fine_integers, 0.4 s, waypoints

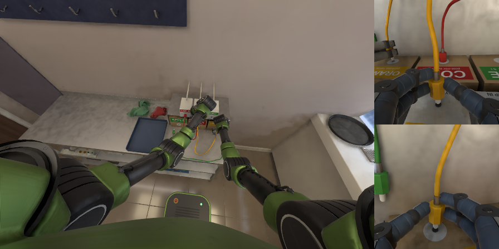R 650 -170 50, 16 23 -96, -14 97 21, 12, tips 0 -16 144, 12 12 146, -12 14 146. L 652 -8 200, 15 -12 -98, 16 98 -10, 12, tips 0 16 144, 12 -11 146, -12 -14 147. Base. Camera 107 7 949, 55 7 -83, 12 -99 0
64963,-16994,5025,-1768,29462,3270,1151,0,-1571,14407,1151,1163,14623,-1152,1418,14647,65192,-817,20011,2229,29652,-1625,1162,0,1612,14353,1152,-1149,14592,-1152,-1371,14668,0,0,0

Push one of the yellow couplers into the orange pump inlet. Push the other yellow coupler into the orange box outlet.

66053,-16920,5043,-1765,29468,3258,34,0,354,13503,1152,-452,13915,-1151,-300,13869,66294,-823,20083,2153,29650,-1602,0,0,-221,13534,1152,365,13880,-1151,393,13905,-2,0,0
